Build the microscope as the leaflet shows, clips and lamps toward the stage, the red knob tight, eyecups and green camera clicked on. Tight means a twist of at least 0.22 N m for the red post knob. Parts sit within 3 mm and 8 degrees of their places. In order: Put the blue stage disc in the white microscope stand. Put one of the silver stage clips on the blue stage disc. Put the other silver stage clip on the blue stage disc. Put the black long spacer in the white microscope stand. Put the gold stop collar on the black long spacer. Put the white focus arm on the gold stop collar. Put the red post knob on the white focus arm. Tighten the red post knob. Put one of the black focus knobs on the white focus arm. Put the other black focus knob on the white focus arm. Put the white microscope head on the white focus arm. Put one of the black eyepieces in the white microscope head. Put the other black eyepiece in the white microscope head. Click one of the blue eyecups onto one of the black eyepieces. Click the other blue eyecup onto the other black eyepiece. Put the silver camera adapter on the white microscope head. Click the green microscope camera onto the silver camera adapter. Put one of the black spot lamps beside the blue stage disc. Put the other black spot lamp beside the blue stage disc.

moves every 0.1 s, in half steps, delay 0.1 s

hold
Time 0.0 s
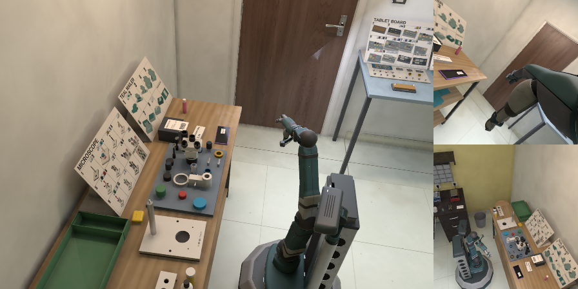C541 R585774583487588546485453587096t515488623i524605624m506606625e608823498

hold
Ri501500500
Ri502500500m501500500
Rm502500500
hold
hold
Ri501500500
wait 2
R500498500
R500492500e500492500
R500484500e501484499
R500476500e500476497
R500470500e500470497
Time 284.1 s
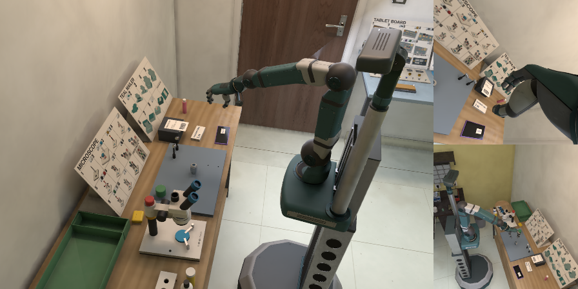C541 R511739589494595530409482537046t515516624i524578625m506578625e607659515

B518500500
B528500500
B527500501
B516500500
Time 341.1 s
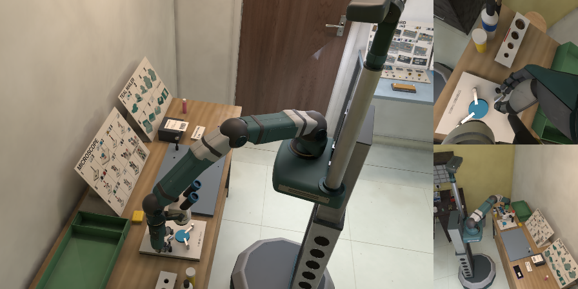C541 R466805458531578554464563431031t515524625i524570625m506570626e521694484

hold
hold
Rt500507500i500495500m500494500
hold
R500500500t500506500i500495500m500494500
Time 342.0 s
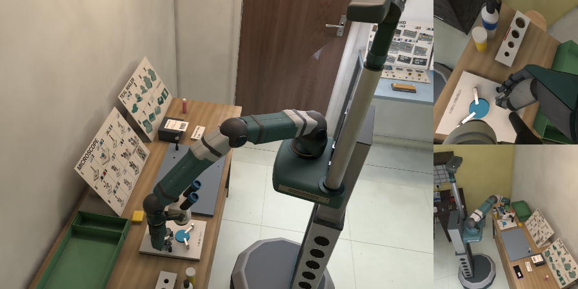C541 R466805459531578554464563431013t515532625i524561626m506560626e521694484

Ri500494500m500499499
Rt500506499i500499500m500498499
Rt501511498i499499499m500497498
R500500500500506500500t501512497i499497498m500495498
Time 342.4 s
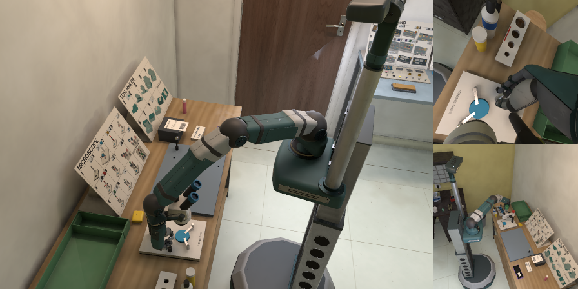C541 R466805459531578554464563431011t515532625i524559626m506558626e521694484

R497500500500518500500
R497500500500520500500
R499502501500512500500i499495498
hold
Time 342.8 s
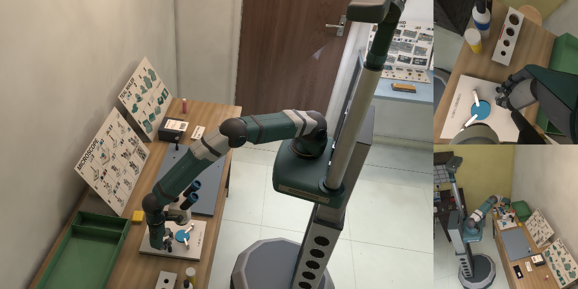C541 R466805458537578551457563435010t515533625i524559625m506558626e521695484

Rt501511497m500495498
hold
R500500500t501506499i500498500m500497499
Rt499500500i500500501m499500500
R500498500t500498500i500502500m500502500
Rt500496500i500504500m500504500
R496490493t500490499i500511499m500512499
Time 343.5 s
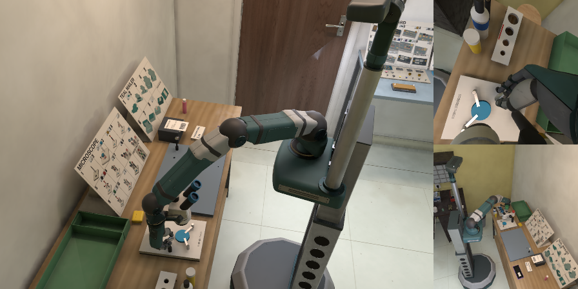C541 R466805458537578551456563436014t515531625i524560626m506560626e521695484

R489476483500498500500t500492500i500509500
R486470480t500496500m500507500
R489476486500498500500
R493484493
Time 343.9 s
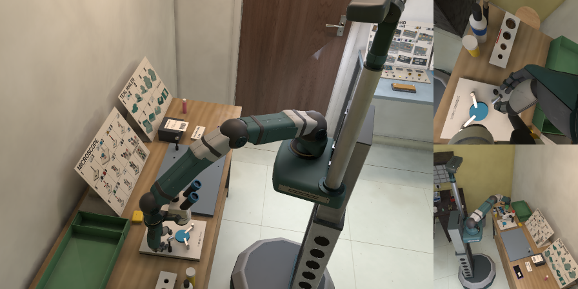C541 R464801455537578551457563435032t515523625i524570625m506570625e521695483

R497494497m500499500
hold
hold
hold
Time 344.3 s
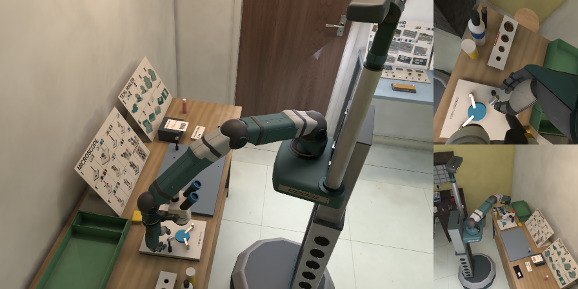C541 R463799454536578551457563435031t515524625i524570626m506570625e521695483

R486462491499496501500
R471422487499492504500
R466396502497490508500
R466386528494488511500
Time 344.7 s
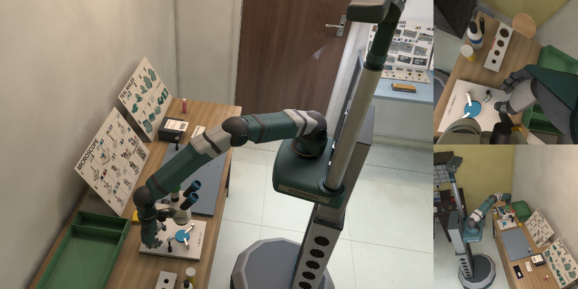C541 R458788453532579552459561432031t515524625i524570626m506570625e522692483

R469386555496486513500
R476398576496484513500
R482418596498484510500
R490440610501484507500
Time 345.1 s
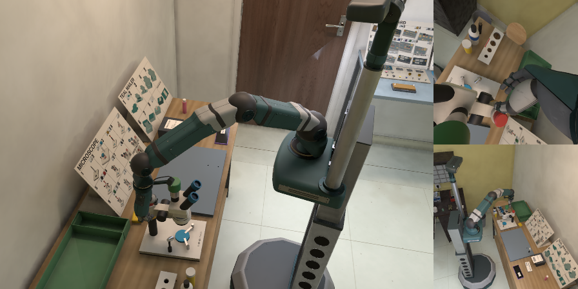C541 R452765466518584551461554426031t515524625i524570626m506570625e526675492

R495466622503486503500
R501486630504488499500
R505504632504490496500
R508518629504490496500
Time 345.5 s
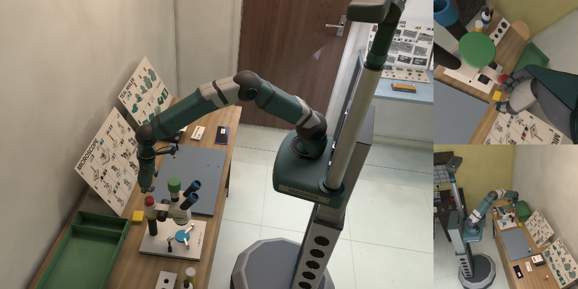C541 R451759497511583555468556423031t515524625i524570626m506570625e530662507

R511526629504492493500
R512530627503492492500
R514536626502492493500
R515538625502494493500
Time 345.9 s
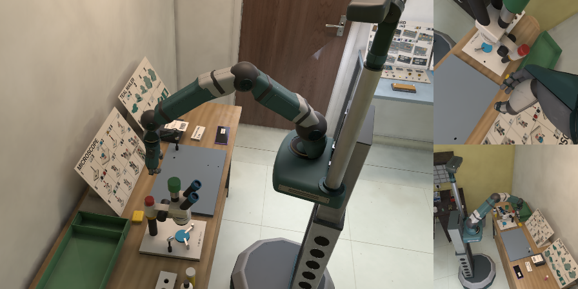C541 R453764521512581558475559423031t515524625i524570626m506570625e528662516

R514538626500494494500
R512538625500492494500
R512536625500492497500
R512536625500492497500
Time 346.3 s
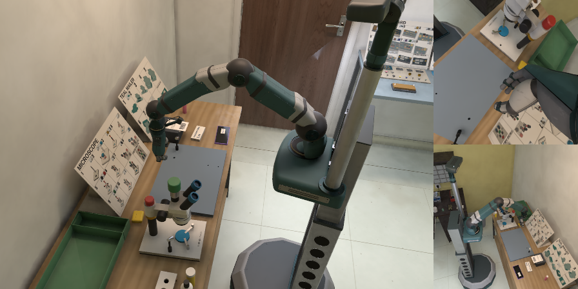C541 R456774552512580559483560422031t515524625i524570626m506570625e525667532

R512538625500492497500
R511540623499492499500
R511544620500494500500
R511548615501494501500
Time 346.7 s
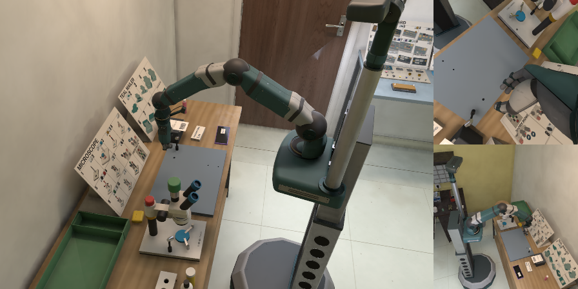C541 R458781576510580559488560421031t515524625i524570626m506570625e524673543

R510552599
R509554578501500501500
R508550557501504501500
R506544541
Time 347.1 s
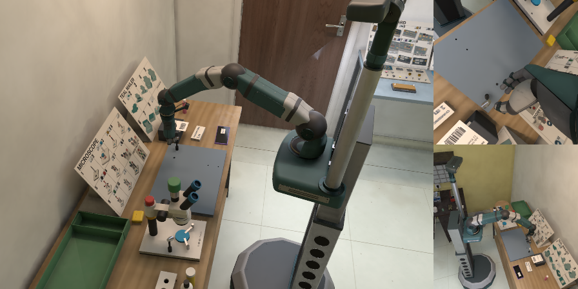C541 R461794598510580559488560421031t515524625i524570626m506570625e523688557

R502530525500504500500
R503518514
R503508506
hold
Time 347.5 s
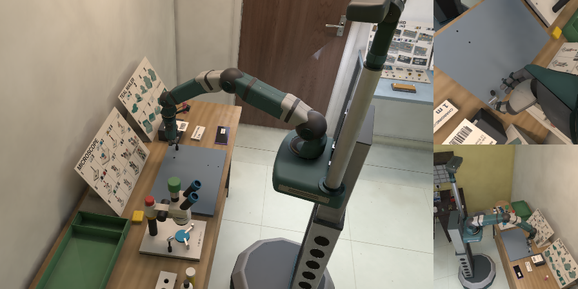C541 R462799602511580559487560421031t515524625i524570626m506570625e522692559

hold
R499500499
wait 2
R503516511
R505532523
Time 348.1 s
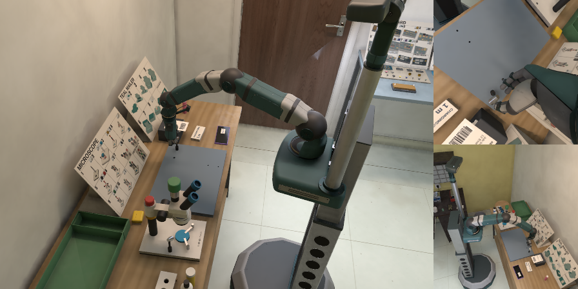C541 R461799602511580559487560421031t515524625i524570626m506570625e522692559

R505532523
R504522516
R503512506
hold
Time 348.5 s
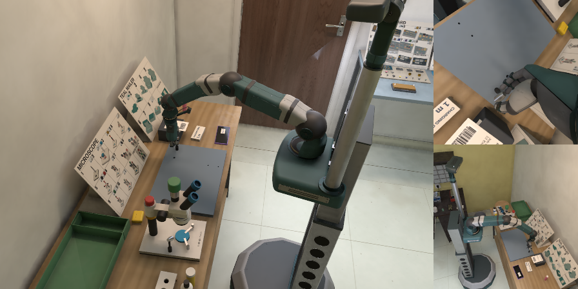C541 R462805606511580559487560421031t515524625i524570626m506570625e522698562

hold
Rt500507500i500494500m500495500
hold
Rt500507500i500494500m500495500
Rt500506500i500494500m500495500
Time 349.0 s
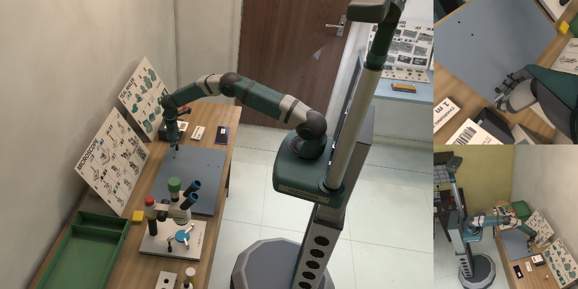C541 R462806606511580559487560421022t515528625i524566626m506566625e522698562

Rt500506500i500494500m500495500
Rt500501500i500494500m500495500
Rt500500499i499493500m500495500
Ri499499499m500494500
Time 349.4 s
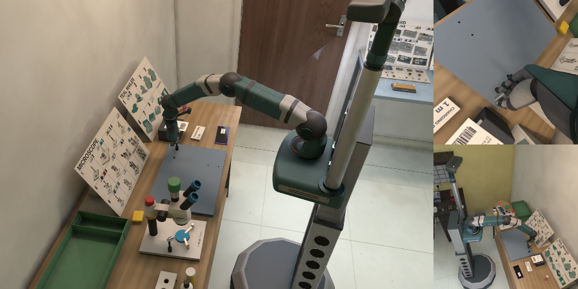C541 R462805606511580559487560421013t515532625i524560626m506560626e522698562

Rt501505499i499497499m500499500
Rt501511498i499496499m500499499
R499500501500506500500t501513497i499494499m500498498
R497500503500530500500t501511497i499494498
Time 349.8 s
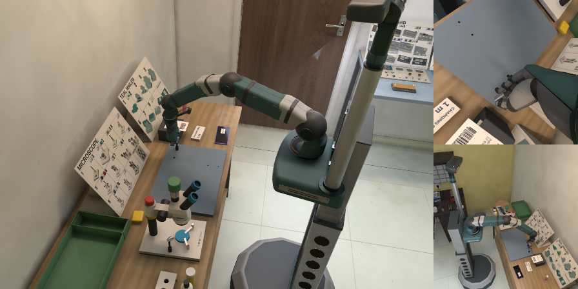C541 R462805606511580559487560421011t515531625i524558626m506558626e522698562

R497500503500554500500
R496500504500566500500
R496500504500570500500
R497500503500570500500
